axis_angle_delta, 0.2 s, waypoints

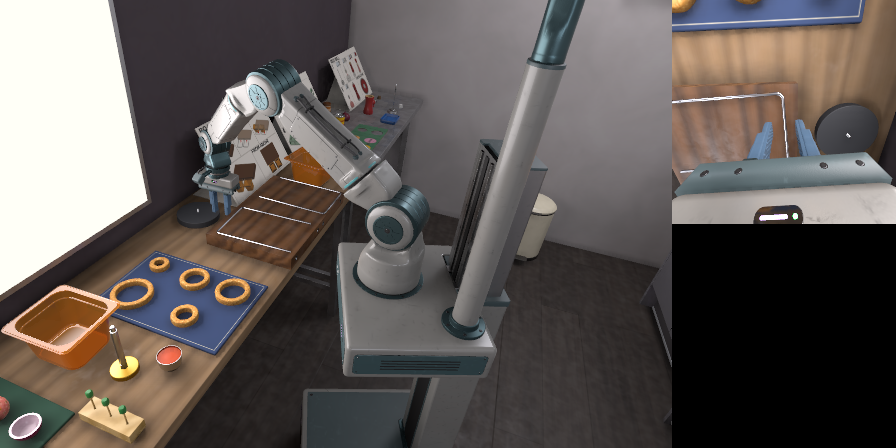R 514 -374 111, 0 0 -100, 94 -34 0, 32. Base. Camera 255 780 833, -7 -83 -55, -100 4 7

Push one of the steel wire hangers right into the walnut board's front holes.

position: 0.0 0.0 -1.1
